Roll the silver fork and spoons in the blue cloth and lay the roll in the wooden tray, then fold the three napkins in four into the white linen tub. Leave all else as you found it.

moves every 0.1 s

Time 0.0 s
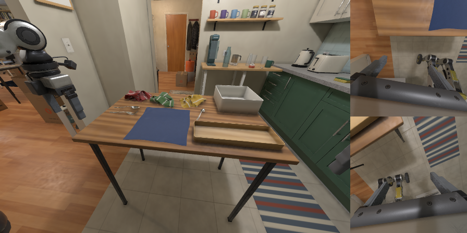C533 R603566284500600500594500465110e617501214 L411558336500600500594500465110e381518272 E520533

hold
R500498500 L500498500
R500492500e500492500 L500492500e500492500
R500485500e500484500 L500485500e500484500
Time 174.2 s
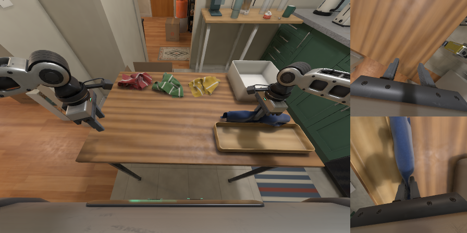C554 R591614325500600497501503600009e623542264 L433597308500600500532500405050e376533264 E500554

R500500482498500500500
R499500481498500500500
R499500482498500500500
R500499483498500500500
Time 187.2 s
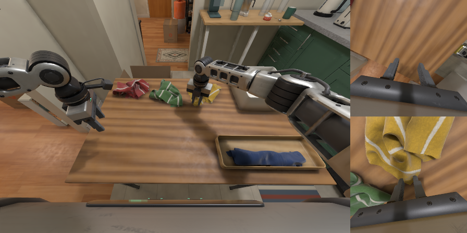C554 R530626359500600500591500459024e572556303 L433597308500600500532500405050e376533264 E500554

R500503500
hold
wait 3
R500501500
R500503500
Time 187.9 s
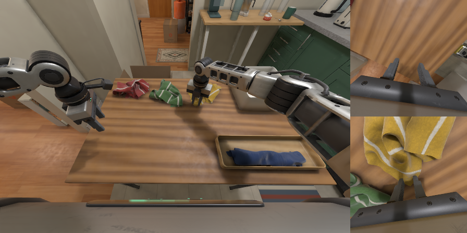C554 R530626359500600500591500459024e572556303 L433597308500600500532500405050e376533264 E500554

R500504500
R500504500
R500505500
hold
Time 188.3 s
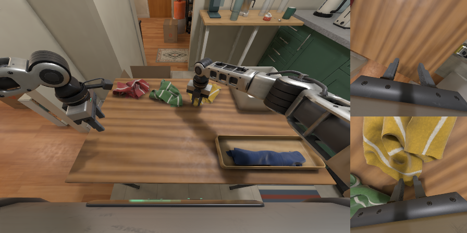C554 R530627359500600501591500459024e572557303 L433597308500600500532500405050e376533265 E500554

R500504499500500500495
hold
hold
hold
R500505500499500500495
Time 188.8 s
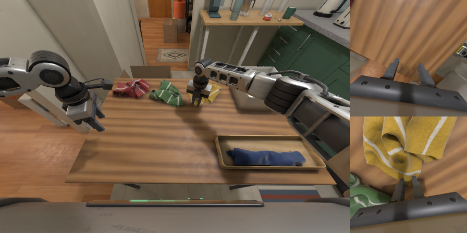C554 R530627359500600501591500459020e572557303 L433597308500600500532500405050e376533264 E500554

hold
R500504499
hold
R500504499500500500497
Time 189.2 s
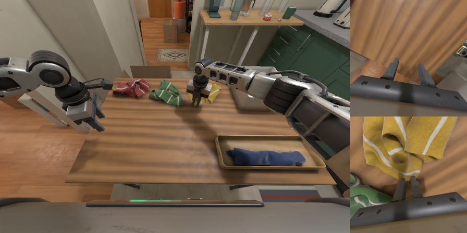C554 R530627359500600500591500459015e572557303 L433597308500600500532500405050e376533264 E500554

hold
hold
R501505499
R501505499499499500497
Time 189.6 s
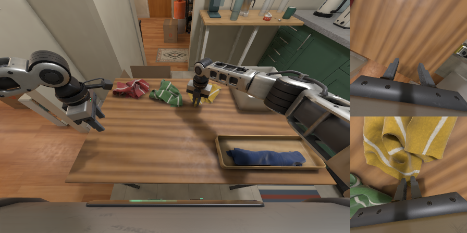C554 R530627359500600501591500459009e572557303 L433597308500600500532500405050e376533264 E500554

R501505499499500500505
R500504499500500500490
hold
R500505499500500500507
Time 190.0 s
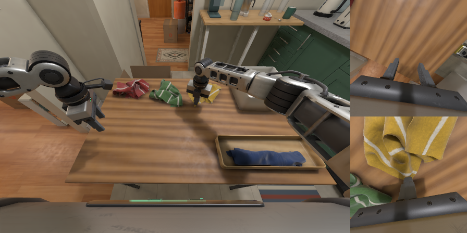C554 R530627359500600501591501459000e572557303 L433597308500600500532500405050e376533264 E500554

R500505499499500500500
hold
hold
R501505499500500500495
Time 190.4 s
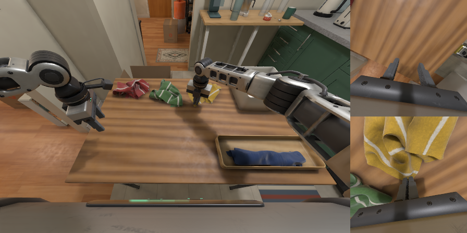C554 R529627360500600501591501459004e572557303 L433597308500600500532500405050e376533264 E500554

hold
R501504499
hold
hold
R501505499
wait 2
R500498499
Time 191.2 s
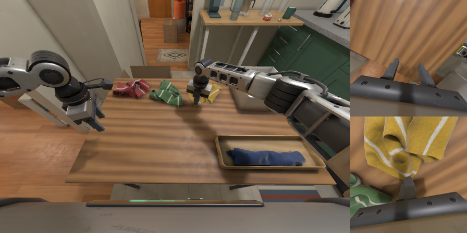C554 R530627359499600501591501459000e572557303 L433597308500600500532500405050e376533264 E500554

R501495498499500499500
R501493499499500499500
R501492499499500500514
R500492500499500500511
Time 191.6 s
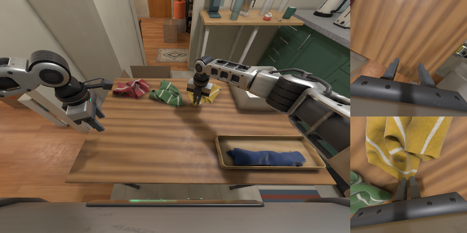C554 R530624359500600499591500459012e573556303 L433597308500600500532500405050e376533264 E500554

R501493501500500500512
R500494501500500500500
R501495502500500500517
R501496502
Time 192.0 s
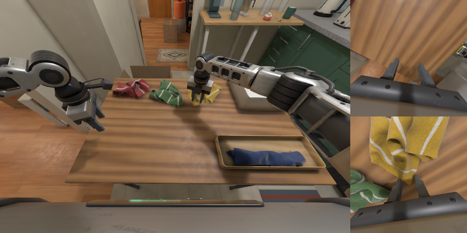C554 R530621359500600499591500459033e573554303 L433597308500600500532500405050e376533264 E500554

R501496502500500500511
R501497502
R501498502
hold
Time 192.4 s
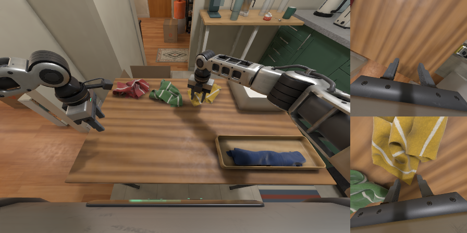C554 R531620360500600499591500459044e573554303 L433597308500600500532500405050e376533264 E500554

R500500501
hold
R500500500
R500500500500500500503
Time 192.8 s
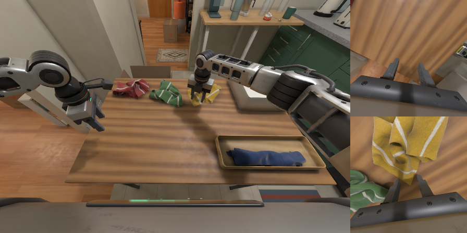C554 R531620360500600499591500459044e573554303 L433597308500600500532500405050e376533264 E500554

R500503500
R499506500500499500496
R499507500
R499507501500499500500
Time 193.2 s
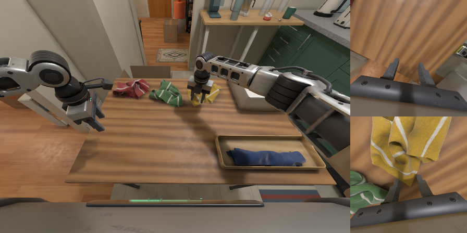C554 R530622360500600499592499460043e572555303 L433597308500600500532500405050e376533264 E500554

R499507501500498500500
R499507500
R499506500501499500500
R499506500501499500503
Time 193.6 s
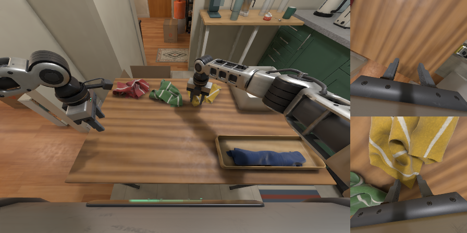C554 R530625361500600500592500462043e571556303 L433597308500600500532500405050e376533264 E500554

hold
R500502500500500500495
hold
R500500500
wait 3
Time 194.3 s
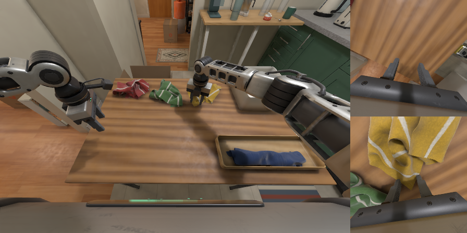C554 R530626361500600500592500462041e571556303 L433597308500600500532500405050e376533264 E500554

R500502500
R500503500
R500504500
R500504500
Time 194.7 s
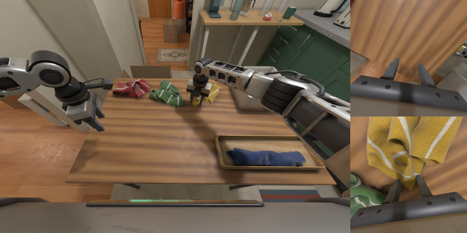C554 R530627361500600500592500462041e570557303 L433597308500600500532500405050e376533264 E500554

R500504500
R500504500499500500494
hold
hold
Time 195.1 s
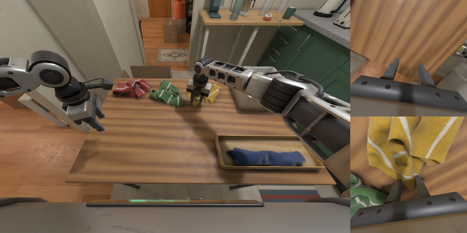C554 R530627361500600500593500462035e570557303 L433597308500600500532500405050e376533264 E500554

hold
R501504500500500500496
hold
R501503499
hold
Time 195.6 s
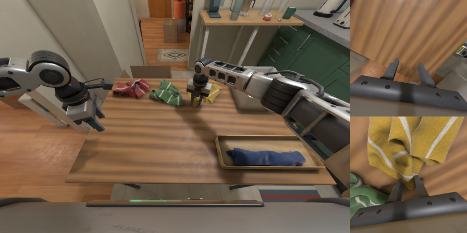C554 R530627361500600500593500462031e570557303 L433597308500600500532500405050e376533264 E500554

R501504499499500500495
hold
hold
R500503500
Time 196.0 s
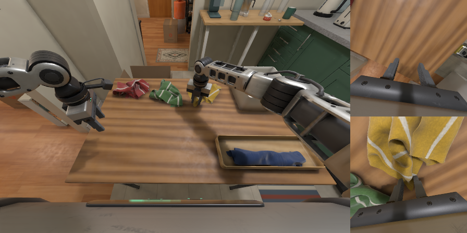C554 R530627361500600500593500462026e570557303 L433597308500600500532500405050e376533264 E500554

R500503500500500499496
hold
R501504499
hold
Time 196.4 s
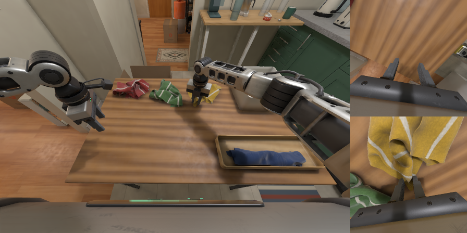C554 R530627361500600500593500462023e570557303 L433597308500600500532500405050e376533264 E500554

R501503499500500500494
hold
hold
hold
R500504499499500500496
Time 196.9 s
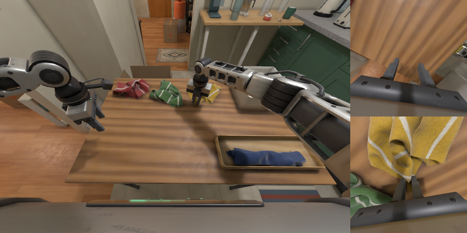C554 R530627361500600501593500462017e570557303 L433597308500600500532500405050e376533264 E500554

hold
R500503499
hold
R501503500500500500496
